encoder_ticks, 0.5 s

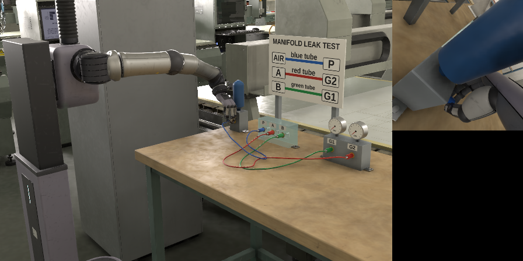R joints 91 11 54 40 89 91 -57, 610 -203 52, -5 0 -100, -9 -100 1, 7, tips 11 27 104, 20 47 105, 5 46 105, -9 37 47. Torso joints 780. Base. Camera -590 -1629 569, 56 78 -29, 80 -59 -4
3085,2174,2662,2505,3055,3080,1405,7,11,27,104,20,47,105,5,46,105,-9,37,47,780,0,0,2048

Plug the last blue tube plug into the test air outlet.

3057,2130,2664,2405,3057,3079,1356,0,17,58,90,17,33,99,4,31,97,-9,37,47,780,0,0,2048
